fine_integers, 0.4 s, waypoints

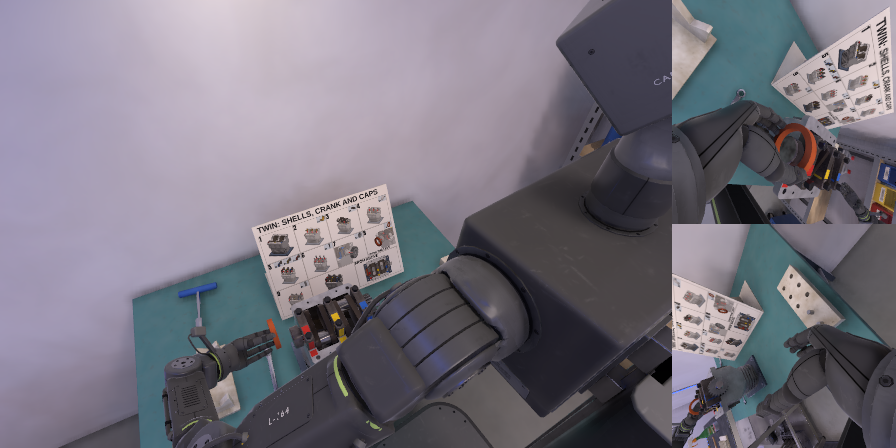R 234 -257 173, 27 96 0, 55 -15 -82, 81, tips 13 -9 104, 18 88 105, 3 88 105, -11 88 102, -23 86 87. L 398 325 211, -13 -99 -3, -57 4 82, 60, tips 13 -3 104, 17 -75 105, 3 -74 105, -11 -68 102, -23 -70 92. Base. Camera -35 369 976, 61 -33 -72, -51 -86 -4
23372,-25737,17333,-15854,-2701,-6908,8060,1270,-854,10358,1756,8756,10477,330,8762,10526,-1052,8783,10234,-2329,8615,8674,39847,32534,21051,15113,-5773,3692,5965,1254,-266,10417,1748,-7536,10508,328,-7445,10525,-1054,-6837,10250,-2327,-7027,9195,0,0,0

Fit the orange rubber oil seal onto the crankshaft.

23360,-25759,17327,-15834,-2704,-6913,8060,1281,-931,10340,1753,8753,10486,323,8792,10519,-1058,8780,10238,-2315,8627,8642,38920,31170,17073,14960,-5039,3155,4506,1365,-1851,10424,1786,-6576,10514,342,-6885,10483,-1040,-6725,10243,-2325,-7028,9194,6,18,-1
